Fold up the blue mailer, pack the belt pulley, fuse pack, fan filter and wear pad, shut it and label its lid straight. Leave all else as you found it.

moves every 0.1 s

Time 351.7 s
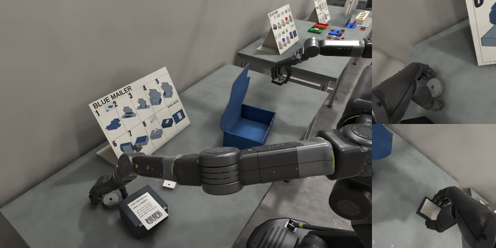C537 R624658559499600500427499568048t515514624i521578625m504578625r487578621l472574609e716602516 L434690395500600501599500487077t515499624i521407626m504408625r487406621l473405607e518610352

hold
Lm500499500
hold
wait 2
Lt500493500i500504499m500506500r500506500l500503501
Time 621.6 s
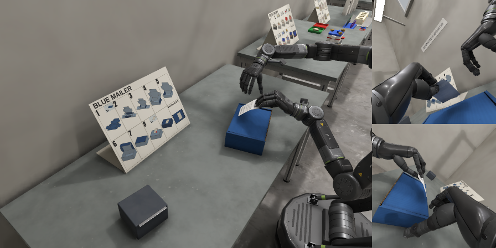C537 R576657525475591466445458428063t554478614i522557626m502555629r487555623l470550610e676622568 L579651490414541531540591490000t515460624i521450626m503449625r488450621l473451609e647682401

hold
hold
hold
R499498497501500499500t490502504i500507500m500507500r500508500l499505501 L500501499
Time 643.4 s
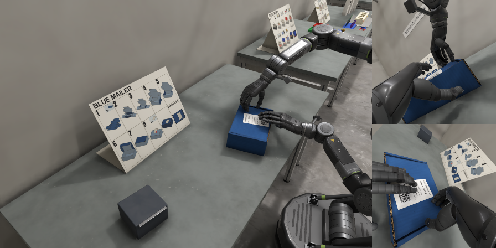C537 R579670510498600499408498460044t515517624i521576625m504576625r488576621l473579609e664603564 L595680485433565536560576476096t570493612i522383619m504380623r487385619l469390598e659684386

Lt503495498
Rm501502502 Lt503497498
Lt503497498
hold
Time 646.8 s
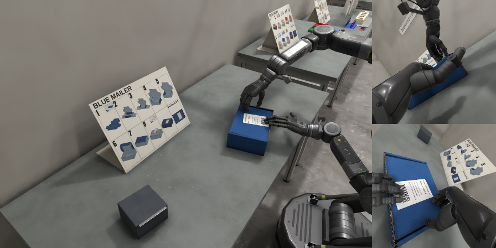C537 R579670510497600499408497460044t515517625i522576626m504576625r488576621l473579609e664604563 L603685484435570530565571473060t615458550i523385620m504382623r487386619l469388597e664684387

Ri499501499 L497507493500503497500t501500500i497501501m499506502r498505501
L497507493499503497500i497499499m499504501r497503501
Rt499503500i499500500 L497507493499503497500t500499500i496495497m498503501r497501501
Ri500501500 L496506493t500499499i497492495m498503501r497501502
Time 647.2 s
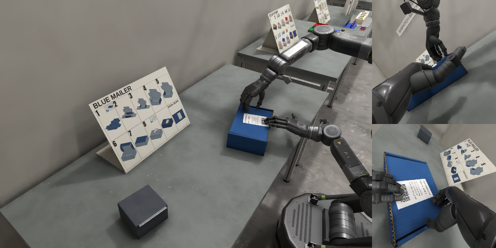C537 R579671510497600499408497460044t515517624i521577625m504577625r488576621l473579609e664604563 L603685483437571533563571469061t616458550i521384619m504380623r486385618l469388597e662683383

Rt500507500i500497500m500500501 L496506494500501497500t500500499i499492495m497503502r498501502
Rt501513498i500494499m500497500 Lt500501500i502493495
Rt501516497i500492499 Li503501500m497506503r500505503
Rt501515498m500496500 Li502503502m498509504r501508503
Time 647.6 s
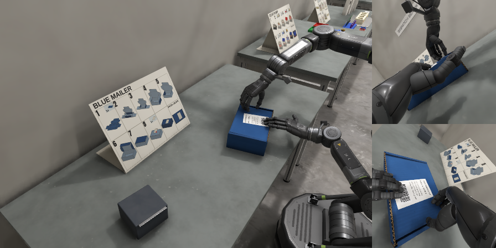C537 R579671510497600499408497460035t516523623i521572624m504576624r488576621l473579609e664604563 L603686482438571534563571468065t616458549i521379617m503378622r485382618l469388597e662683381

Rt500506499i500498500 Lm498511504r502510503
Rt499488503i500506502m500501502 Li501501500m499512503r503507502
Rt499485503i500508502m500503502 Li502501501r502507501
Rt499483502i500509502 Li501501501m499510502
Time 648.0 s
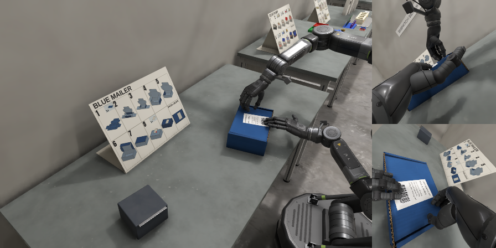C537 R578671509497600499408496460029t516528623i521571625m504574625r488576621l473579609e664604563 L602685482438570534563571468062t616458549i523383619m504380623r487384619l469388597e662683381

Rt499483501i501509501 Lm499510502
Rt499483501i501509501m500503501 Li499501500r500506502
Rt499486501i501510501m500503502 Lm499509502r499506503
Rt499489501 Li498498498m499508503r498506504
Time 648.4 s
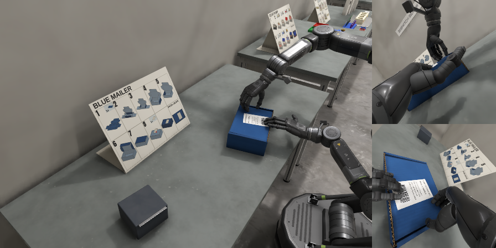C537 R578671509497600499408497460043t516517624i521575625m504575625r488576621l473579609e664604564 L602685482438571534563571468061t616458549i523384619m504381622r487385618l469388597e662683381

Ri500508501m500503502 Li498493496m499507504r497506505
Rt499493500 Li498492495
Rt498495500m501504501 Li499492495m499507504
Ri500503500 Li501501501r499507502
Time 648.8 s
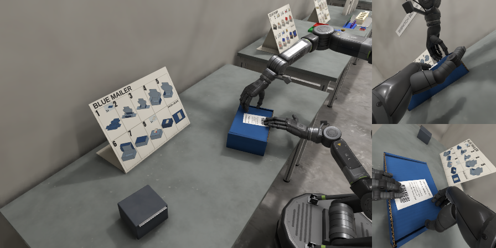C537 R578670509497600499408497460049t515513624i521579626m504575625r488576621l473579609e664604563 L602685482438570534563571468065t616458549i521378616m504380623r486384620l469388597e662683381

Rt498497501i499502500 Li502504502r499503500
Lm500508502r500498497
Rt498498501i499500500m500504502 Li501502501m500508501r500498497
Rt499498500m500504501 Li501499499m500506500r501499498
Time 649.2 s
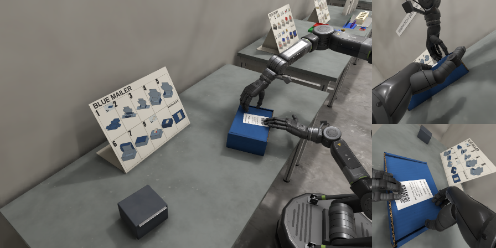C537 R578670509498600499408497460049t515514625i521580626m504576625r488576621l473579609e664604563 L602686481438571534563571468062t616458549i522383619m504379623r486382617l469388597e662683381

R501509501t499499500i500499500 L498504499i501496497r501502500
R501506501t499500499i500498499 L498500499i501493495m500507501r501502502
R501501501 L498496499i500492495m499508502
R501495501t499501500i500497500 L498491500m499509504r500503503
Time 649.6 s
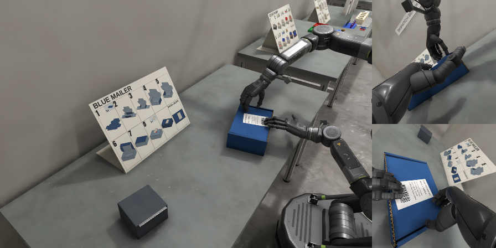C537 R579670509498600499408498460048t515514624i521578625m505577625r488576621l473579609e664604563 L602685481439572534564570468063t616458549i523380617m505381622r487383618l469388597e662683381

R502491500t499501500i500498500 L499489499i499501501m498507505
R503491499501499499500t499502500m499500500 L499492498i500504503m498504504r500501501
R507493497503498499500t501503500m499497499 L498495495499499500500i500505503m499496501r500500499
R510495496503497499500 L495497491m500493497r500499499
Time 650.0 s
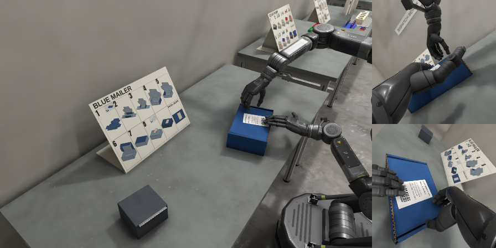C537 R580668509499600501409500459046t514516624i521576625m504579626r488576621l473579609e664602564 L601682481439572533565569468059t616458549i523382618m503387627r487385619l469388597e661683381

R514496495503497498500 L493498488499498501500m501494497
R517497494503497498500 L492499486499498501500m501496497
R519497493503498499500e505492503 L492499485
R521498493502498499500e506492504 L492499485499499500500
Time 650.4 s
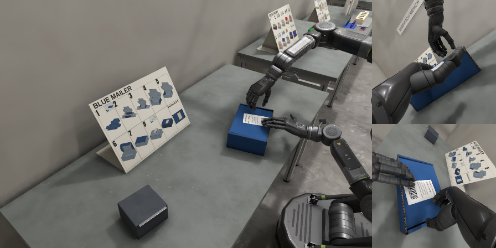C537 R586666507501600505411503455044t515517625i521576625m504577625r488576621l473579609e666600565 L598682476438572531565569468062t616458549i523383619m504380623r487385619l469388597e660682378

R520498493502498498500 L492500487499499501500
R518500494502497498500 L493501488e494497490
R515500495502498499500 L493502489e495495488
R514504495 L494505488e497495488
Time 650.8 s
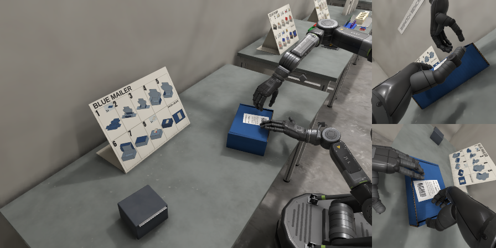C537 R593666505502600508412506453044t515517625i521576625m504577625r488576621l473579609e668598566 L595682471437572530564570468062t616458549i523383619m504380623r487385619l469388597e658681373

R513506494 L495507489e499496489
R510506495 L497505491
R507505497 L498505495
R503504499 L499506498
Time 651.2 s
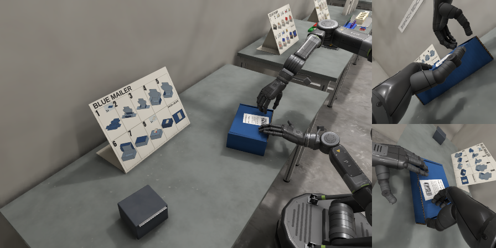C537 R598669503503600508412506453044t515517625i521576625m504577625r488576621l473579609e669599567 L593684467437572530564570468062t616458549i523383619m504380623r487385619l469388597e658679369

R502504500 L500506499
R500503500 L501507500m501501500
R500503500 L500507500m501503501r500502501
L500506500i499502501m501505502r500504502
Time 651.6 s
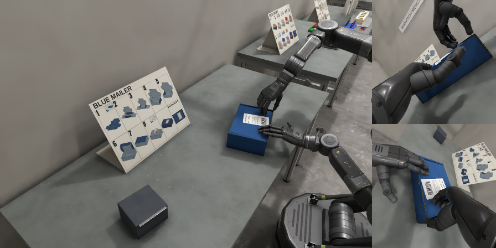C537 R598670503503600508412506453044t515517625i521576625m504577625r488576621l473579609e669599567 L593686467436571530564570469065t616458549i523381618m504377622r487382618l469388597e659679369

R500501499 L500505500499500498500m501508503r500506503
Li499504502m501511504r500509503
Li500506503m501514505r500511504
Li500507504m501516505r500513504
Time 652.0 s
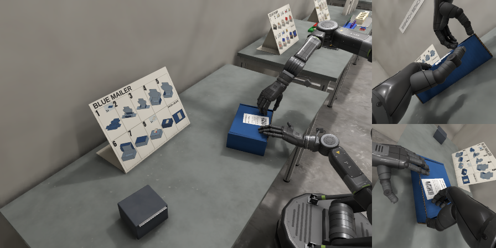C537 R598670503503600508412506453044t515517625i521576625m504577625r488576621l473579609e669600567 L593686467436571530563571469063t616458549i522382618m504379622r486384618l469388597e659679369

Li500508504m501516505r500513504
Li500508504m501516505
Lm501515504r501511504
R499500500 Li501505502m501513503r501509504
R498500501i501500501 Li501500500m501511503r501506503
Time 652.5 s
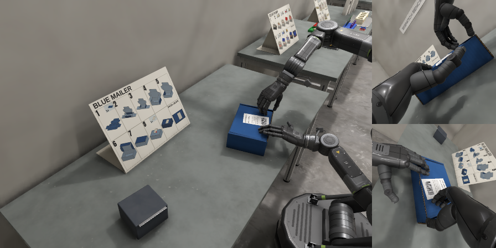C537 R598670503503600508412506453044t515517625i521576625m504577625r488576621l473579609e669600567 L593685467435570530563571469060t616458549i522385620m504382624r487387620l469388597e659679369

Li501495497m501509502r501504503
Li501492496m501507502r501502501
Li500492495m500506501r500502501
Li500492495m500506502r500503500
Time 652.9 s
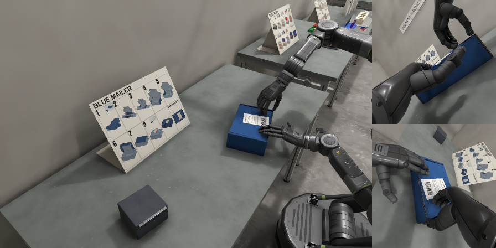C537 R598670503503600508412506453043t515518625i522575626m504577625r488576621l473579609e669600567 L593686467436570530563571469063t616458549i523381618m504380623r487384619l469388597e659679369

Ri500502500 Li499499499r499503500
R499502499 Li500503502m500510504
R499503499i499502500 Lm500512505r499507501
R499503498i499502500 Li500504502m500514506r500509503
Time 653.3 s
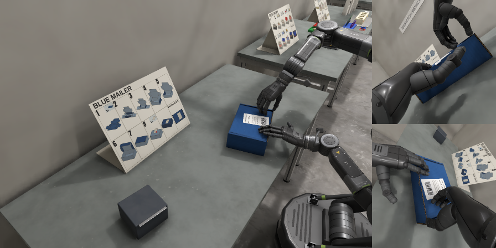C537 R598670503502600508412506453043t515518625i521574625m504577625r488576621l473579609e669600567 L593686467436571530563571468064t616458549i522381618m504378622r486383617l469388597e659679369

R499502498i499503500 Li500504502m500515506r500510504
R499502497i500504500 Li500505502m501516505r501510505
R498502496 Li500506503m501517505r501508505
R498502496i501505500 Lm501515504r502507505
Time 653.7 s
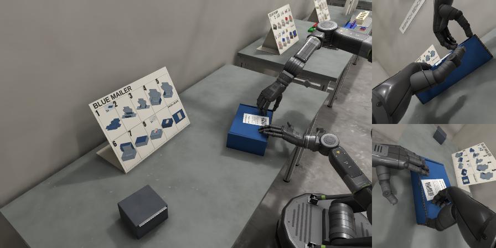C537 R597670502502600508412506453043t515518625i520574625m504577625r488576621l473579609e668600567 L593685467435570530563571469062t616458549i522383619m504381624r486386619l469388597e659679369

R499502496i501505501 Lm502513503r502506504
R499502497i501506501 Li500503502m502510502r502505503
R499502496 Lm501508501r502504501
Li499502501m501507500r501498498
